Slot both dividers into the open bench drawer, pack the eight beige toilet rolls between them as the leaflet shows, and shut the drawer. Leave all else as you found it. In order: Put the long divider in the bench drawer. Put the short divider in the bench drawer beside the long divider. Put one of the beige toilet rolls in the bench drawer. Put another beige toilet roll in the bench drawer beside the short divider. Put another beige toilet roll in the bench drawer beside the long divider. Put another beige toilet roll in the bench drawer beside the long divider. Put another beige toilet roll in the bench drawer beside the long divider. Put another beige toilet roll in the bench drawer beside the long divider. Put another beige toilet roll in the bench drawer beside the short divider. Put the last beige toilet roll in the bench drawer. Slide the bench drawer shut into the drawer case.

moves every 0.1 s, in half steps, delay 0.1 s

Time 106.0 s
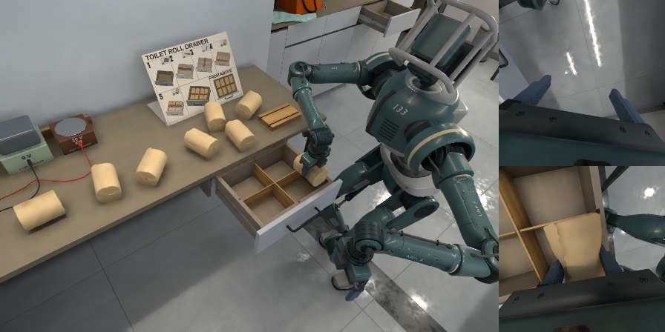C547 R581731469504598521579484560057e563662531 L585715355498600500515500401110e660668344

R504528499500504500500
R503534501
R501538502
R501538502
R503538501
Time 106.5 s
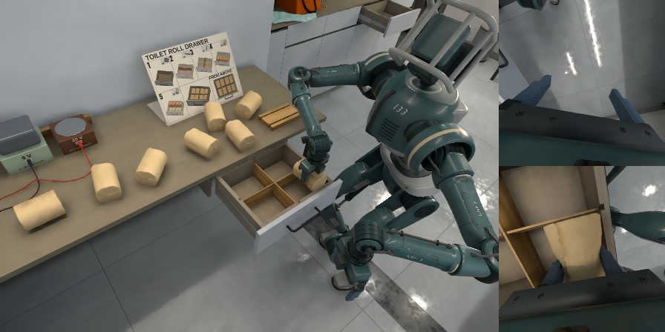C547 R581740469505598521580484558057e563667530 L585715355498600500515500401110e660668344

R502540499
R500540500
R500536500
R503530501
R504526502
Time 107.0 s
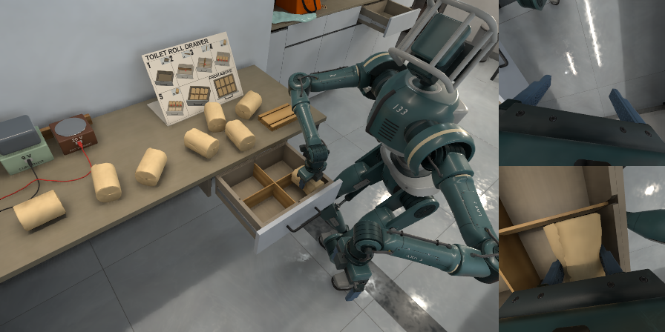C547 R582751469505598521580484558057e564673528 L585715355498600500515500401110e660668344

R504520502
R501518502
R501518502
R501514502
R500510500500500500510
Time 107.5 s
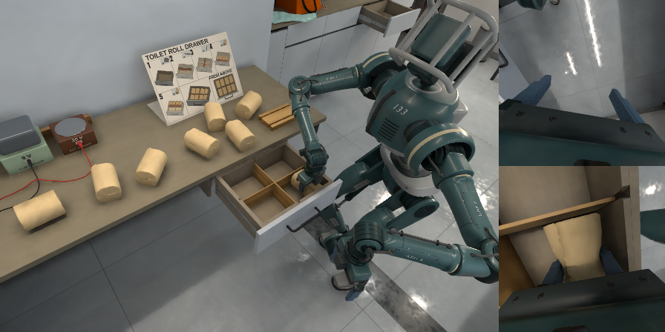C547 R582757470505598521580484558057e565677528 L585715355498600500515500401110e660668344

hold
hold
hold
hold
hold
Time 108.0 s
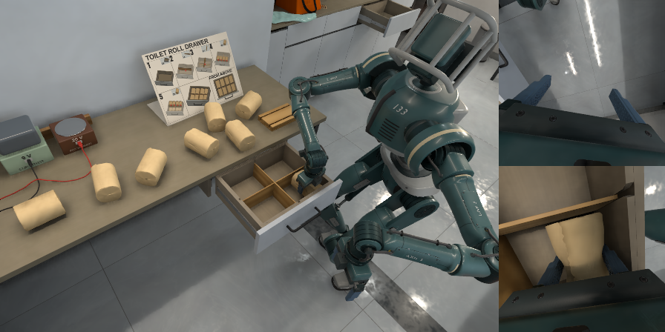C547 R582757470505598521580484558067e565677528 L585715355498600500515500401110e660668344

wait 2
R500492500
R501480497
R497468492
R496460491
R498454489e494470494
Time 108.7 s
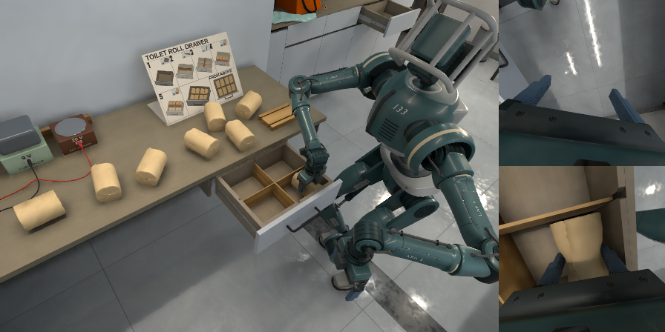C547 R582753469505598521580484558067e565675528 L585715355498600500515500401110e660668344

R499448491
R498438497
R495428503500502500505
R490428517500504500500
R481434529498506501507
